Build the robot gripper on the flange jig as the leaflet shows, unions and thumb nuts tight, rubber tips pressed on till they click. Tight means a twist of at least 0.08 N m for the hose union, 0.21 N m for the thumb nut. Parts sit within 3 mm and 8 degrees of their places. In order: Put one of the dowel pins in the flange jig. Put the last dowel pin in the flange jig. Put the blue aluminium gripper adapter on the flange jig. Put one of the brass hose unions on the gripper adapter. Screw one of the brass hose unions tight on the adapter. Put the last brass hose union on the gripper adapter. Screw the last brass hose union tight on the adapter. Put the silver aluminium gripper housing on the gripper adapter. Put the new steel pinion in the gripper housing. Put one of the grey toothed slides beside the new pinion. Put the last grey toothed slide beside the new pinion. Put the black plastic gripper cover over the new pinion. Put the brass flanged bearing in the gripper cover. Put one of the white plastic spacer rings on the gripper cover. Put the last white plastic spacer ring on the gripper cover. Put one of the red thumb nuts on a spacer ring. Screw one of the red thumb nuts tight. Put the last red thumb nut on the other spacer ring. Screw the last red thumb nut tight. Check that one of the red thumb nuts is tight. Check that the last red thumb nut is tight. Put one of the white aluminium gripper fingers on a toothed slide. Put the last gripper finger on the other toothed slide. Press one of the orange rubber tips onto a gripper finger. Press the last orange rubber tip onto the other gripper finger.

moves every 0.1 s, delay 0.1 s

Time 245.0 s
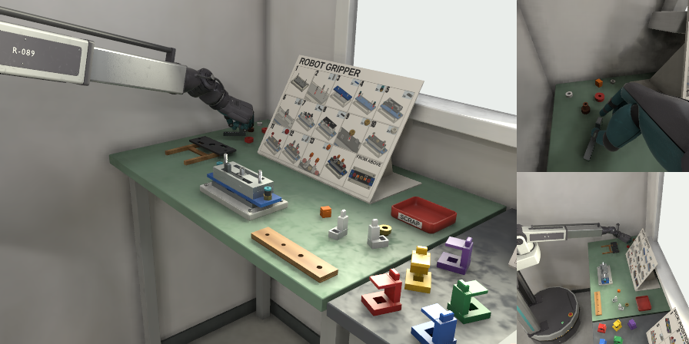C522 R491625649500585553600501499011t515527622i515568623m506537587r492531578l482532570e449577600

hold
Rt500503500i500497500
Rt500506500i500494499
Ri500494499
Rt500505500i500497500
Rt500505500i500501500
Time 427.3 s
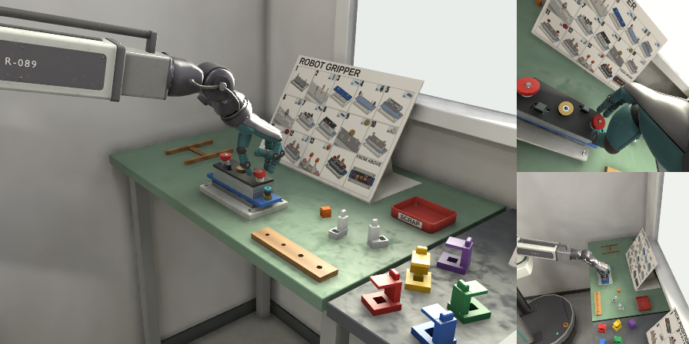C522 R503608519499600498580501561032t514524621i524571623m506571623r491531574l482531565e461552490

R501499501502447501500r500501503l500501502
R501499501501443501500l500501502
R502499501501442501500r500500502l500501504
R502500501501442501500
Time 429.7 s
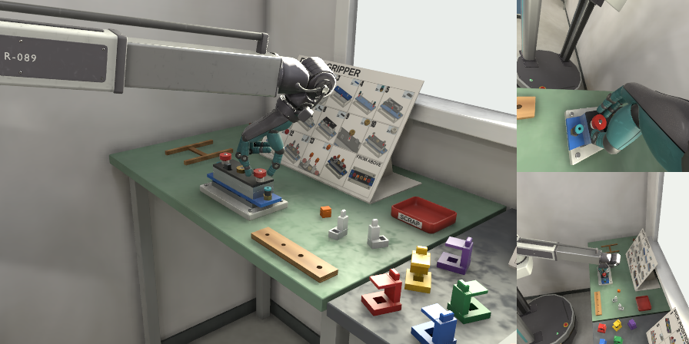C522 R503609519500600500401500512031t514524621i524571623m506571623r491531578l482532570e509555509

R499500500500502500500t501504500i500495500m500494500
R499500500500508500500t500505500i500496500
R500500501500518500500t501507498m500497499r500500499
R500501501499534499500t502516495i499494499m499493497r500499496l501499497
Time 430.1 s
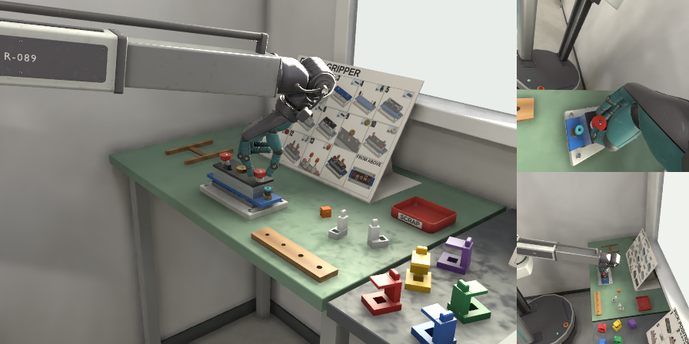C522 R503609519500600500402500521023t514527623i524565623m506565623r491531578l482532570e508554506

R500501500500548499500t503519493i498492498m499491496l502499496
R500500500501555500500t503516495i499493498m500494497r500499496
R500499500501557500500t504513496i499494498m500495498r500499496l502500496
R500499500500558500500r500499496l501499496
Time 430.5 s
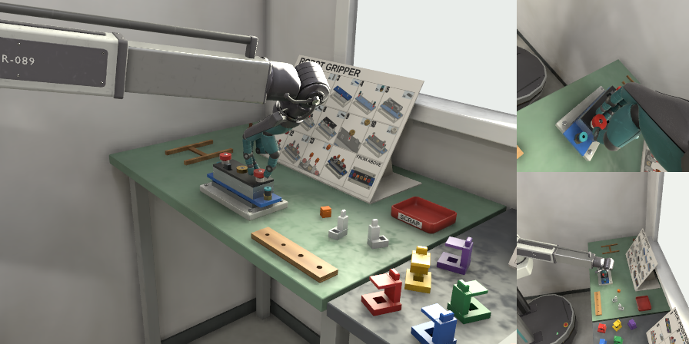C522 R503609519500600499439501579019t513530622i524565623m506564622r492530574l483531566e498554490

R500500500500558499500t504512496r500499496l501499496
R499500501501557499500t504513496r500499496l501499496
R499500501501557499500t503514495i499492498m500494498r500499496
R499500501500557499500r500499496l500500498
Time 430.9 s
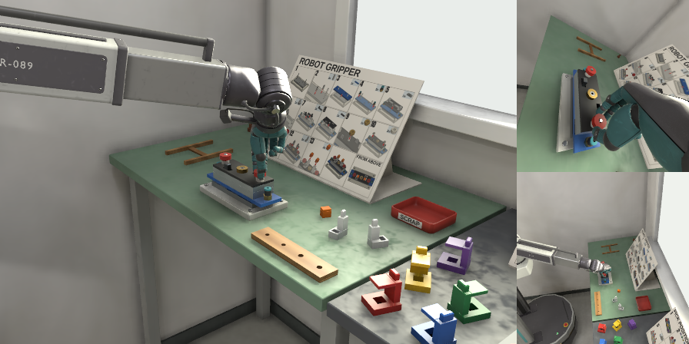C522 R503609519499600499519501598019t514530622i524565623m506564622r492529570l484530560e476554484

R499500500499557499500t504515495r500499496l500501498
R499500501500553498500r500500496
R500500501500550498500i498491498m500493497l500501499
R500500501499548499500r500500497
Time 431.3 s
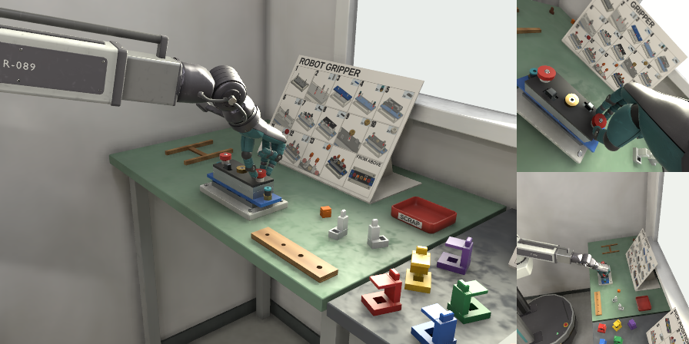C522 R503609518499600500584501555019t514531621i524565623m506564622r492528566l483531557e459553492

R500500502499548499500r500500497
R500500502499549499500i498490498
R501500501499552499500
R501500501499555499500
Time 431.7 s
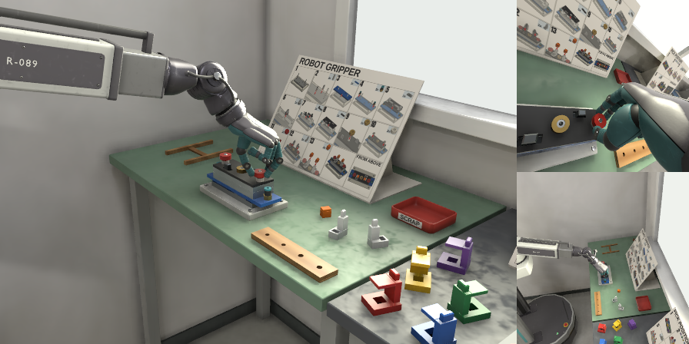C522 R503609518499600501599501486019t514531621i524565623m506564622r492528564l483531557e455553507

R501500501498557500500
R501500501498558500500t504513496i499491498m500495498
R501500501498558500500
R501500500499557500500t504513496i498492498
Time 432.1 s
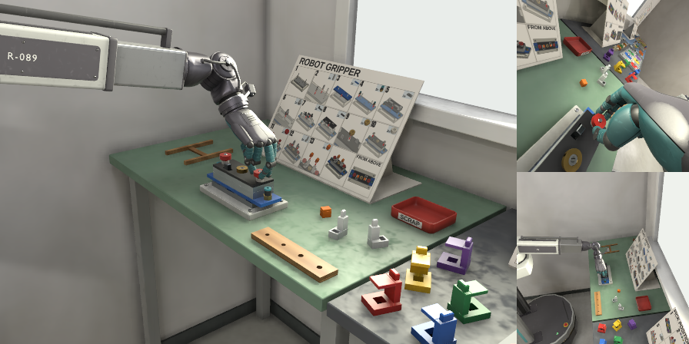C522 R503609518501600501547501412019t514530622i524565623m506563622r492528564l483531557e467554526

R501500500499557501500
R502500501499550501500t504513496m500496499
R502500500499529501500i499493498
R501500500499510501500
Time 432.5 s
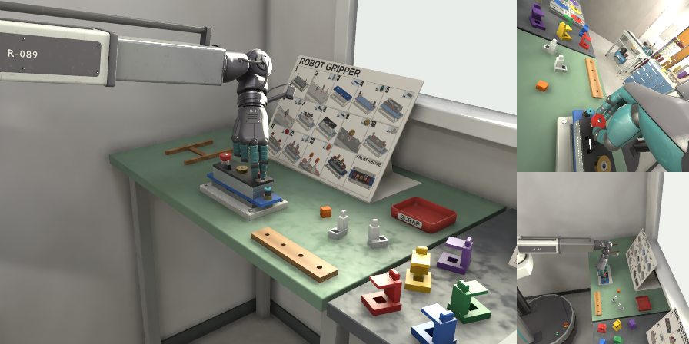C522 R503609519501600500484500401019t512530621i523564623m506563622r492528564l483531557e484555532

R501500500t508513496
hold
Rt505509498i499496499m500497499
R502497500500499501500t501502500i500499500m500499500r500500499
